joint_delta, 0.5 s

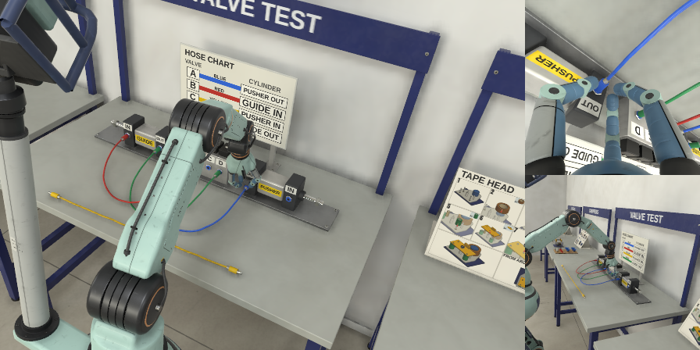R joints -9 40 80 -3 37 -89, 639 99 99, 28 3 -96, -18 98 -2, 19, tips 0 -31 147, 8 5 147, -10 6 147. Torso joints 291. Base. Camera -432 -418 1032, 74 31 -60, 46 -88 11

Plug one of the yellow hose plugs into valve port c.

R477433607517443439499t500500500i500501500m500500500 B500500500
